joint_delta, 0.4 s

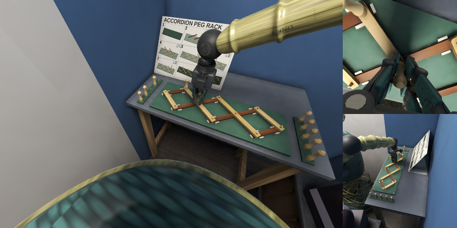R joints 135 11 60 115 128 60 77, 546 125 39, 0 0 -100, 6 -100 0, 14. Torso joints 454. Base. Camera 118 36 435, 56 30 -77, 47 -88 0

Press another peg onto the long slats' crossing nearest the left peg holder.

R500499500500500500501518 B500500500
